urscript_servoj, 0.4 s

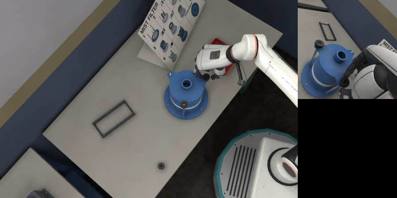R joints 40 -7 105 12 68 -74, 503 -227 1055, 0 0 -100, 100 9 0, 17, tips 20 39 176, 25 93 179, 10 63 98, -14 59 88, -31 58 79. Torso joints 390. Camera 474 298 2308, 18 -27 -95, -95 -29 -9
servoj([0.6958, -0.1249, 1.8403, 0.2036, 1.1819, -1.2945])
rq_move(223)
set_thumb([0.020, 0.039, 0.176])
set_index([0.025, 0.093, 0.179])
set_middle([0.010, 0.063, 0.098])
set_ring([-0.014, 0.059, 0.088])
set_little([-0.031, 0.058, 0.079])
set_torso([0.390])

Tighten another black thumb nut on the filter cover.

rq_move(255)
set_thumb([0.004, 0.052, 0.176])
set_index([0.040, 0.080, 0.178])
set_little([-0.030, 0.058, 0.078])
